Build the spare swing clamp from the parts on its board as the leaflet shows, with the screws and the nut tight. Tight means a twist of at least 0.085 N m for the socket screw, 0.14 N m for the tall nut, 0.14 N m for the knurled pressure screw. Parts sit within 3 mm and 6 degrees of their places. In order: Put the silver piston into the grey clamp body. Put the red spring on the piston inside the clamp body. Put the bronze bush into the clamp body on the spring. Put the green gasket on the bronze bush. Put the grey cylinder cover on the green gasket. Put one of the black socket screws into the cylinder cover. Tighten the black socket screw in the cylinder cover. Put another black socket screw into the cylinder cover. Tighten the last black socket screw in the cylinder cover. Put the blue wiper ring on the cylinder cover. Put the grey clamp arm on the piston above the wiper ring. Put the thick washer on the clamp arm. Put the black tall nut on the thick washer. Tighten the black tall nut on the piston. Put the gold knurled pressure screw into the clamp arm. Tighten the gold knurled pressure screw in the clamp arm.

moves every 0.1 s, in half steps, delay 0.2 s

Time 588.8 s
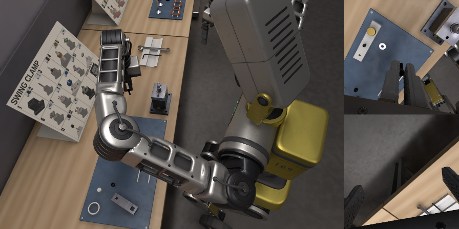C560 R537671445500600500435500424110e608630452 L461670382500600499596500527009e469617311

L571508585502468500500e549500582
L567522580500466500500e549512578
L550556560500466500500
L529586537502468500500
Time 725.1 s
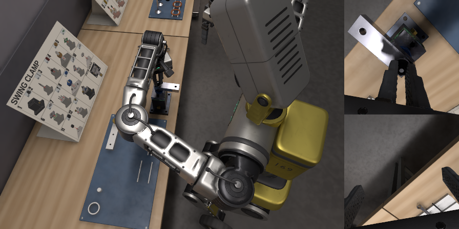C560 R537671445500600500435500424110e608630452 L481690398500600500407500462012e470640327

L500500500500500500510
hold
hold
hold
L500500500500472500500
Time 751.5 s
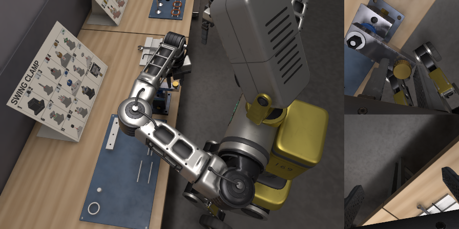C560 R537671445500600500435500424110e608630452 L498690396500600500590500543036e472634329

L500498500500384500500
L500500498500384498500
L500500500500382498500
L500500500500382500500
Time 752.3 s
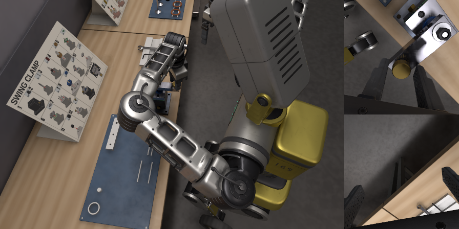C560 R537671445500600500435500424110e608630452 L498690396500600500441499581036e474627328

L500500500500486500464
L500500500
hold
L500500500500500500500
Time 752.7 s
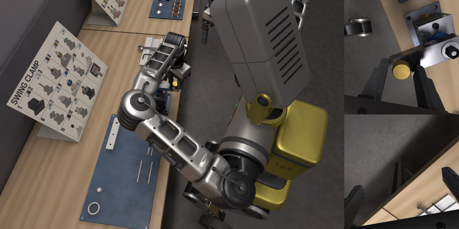C560 R537671445500600500435500424110e608630452 L498690396500600500426500567036e475626328

hold
L500500500
hold
hold
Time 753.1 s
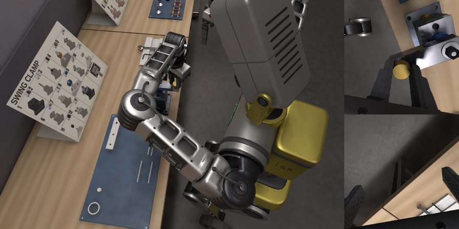C560 R537671445500600500435500424110e608630452 L498690396500600500425500567024e475626328

L500500500500508500500
L500500500500550500500
L500500500500594500500
L500500500500614500500
L500500500500616500500
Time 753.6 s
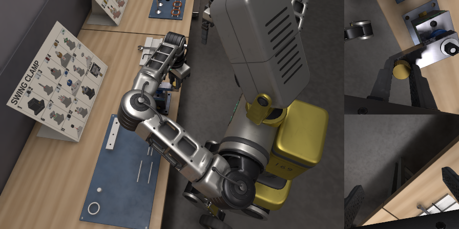C560 R537671445500600500435500424110e608630452 L498690396500600500446500584024e474628328

L500500502500616500500
L500500502500618500500
L500500500500618500500
L500500500500618500500
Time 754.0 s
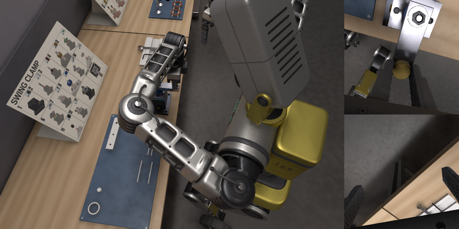C560 R537671445500600500435500424110e608630452 L498690396500600500531500595024e473632329

L500500500500618500500
L500500500500618500500
L500500502500616500500
L500500502502616500500
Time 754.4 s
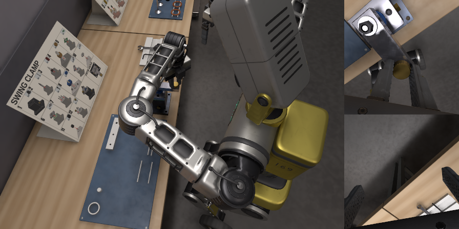C560 R537671445500600500435500424110e608630452 L498690396500600500594500535024e472635329

L500500500502618500500
L500500500500618500500
L500500500500618500500
L500500500502618500500
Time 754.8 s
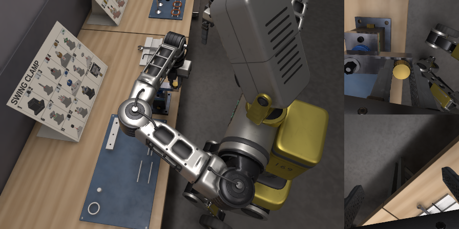C560 R537671445500600500435500424110e608630452 L498690396500600500586500449024e472637329

L500500500502618500500
L500500500500616500500
L500500500500616500500
L500500500502618500500
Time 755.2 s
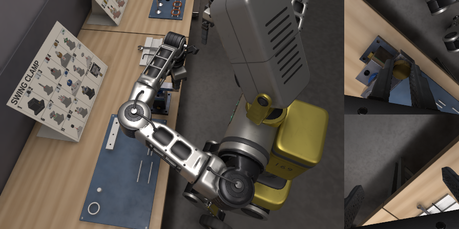C560 R537671445500600500435500424110e608630452 L499690396500600500513500401024e472639329

L498500500502618500500
L498500502500618500500
L500500502500618500500
L500500500502612500500
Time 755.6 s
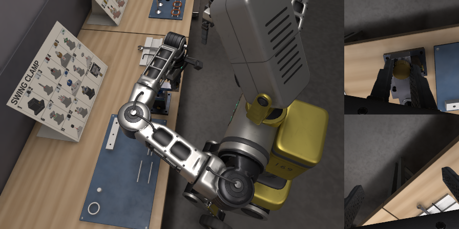C560 R537671445500600500435500424110e608630452 L499690396500600500431500428024e472641329

L500500500502590500500
L500500500500562500500
L500500500500532500500
hold
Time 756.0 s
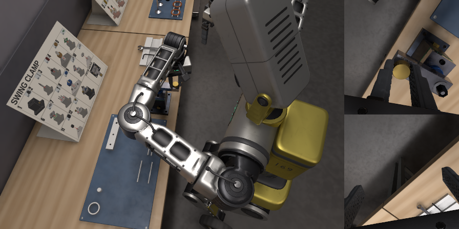C560 R537671445500600500435500424110e608630452 L498690396500600500400500494024e471642329

hold
L500500500500500500512
hold
hold
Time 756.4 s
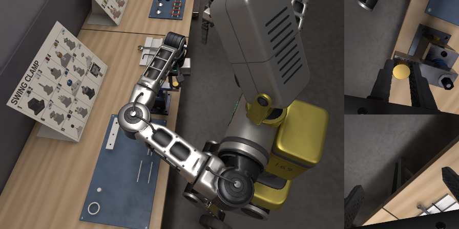C560 R537671445500600500435500424110e608630452 L498691396500600500400500503024e471642329

hold
L500500500500492500500
L500500500500450500500
L500500500500406500500
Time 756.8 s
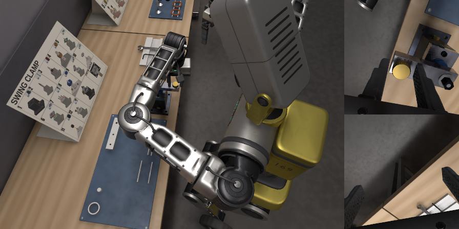C560 R537671445500600500435500424110e608630452 L498691396500600500400500502036e471642329

L500500500500386500500
L500500502500382500500
L500500502500382500500
L502500500500384500500
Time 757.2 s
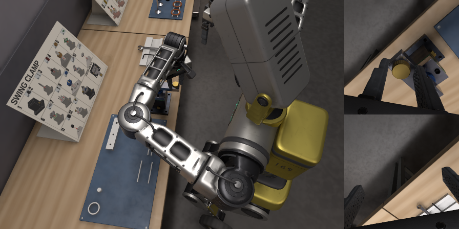C560 R537671445500600500435500424110e608630452 L498690396500600500422500437036e472640329

L500500500500384500500
L500500500500382500500
L500500500502382500500
L500500500502384500500
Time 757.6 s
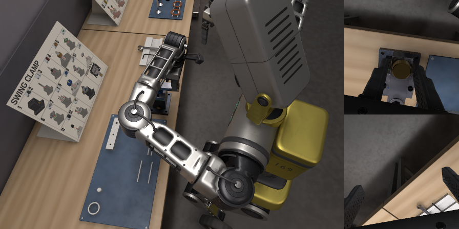C560 R537671445500600500435500424110e608630452 L498691396500600500500500400036e472639329

L500500500500384498500
L498500500500382498500
L498500500500382500500
L500500500500382500500
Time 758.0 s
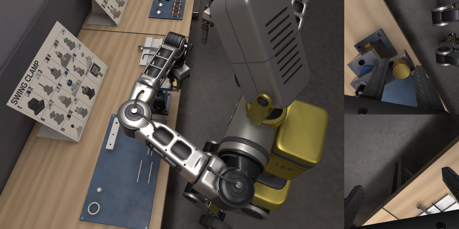C560 R537671445500600500435500424110e608630452 L499691396500600500578500438036e472637329

L500500500500382500500
L500500500500384500500
L500500500500384500500
L500500500500382500500e504480499
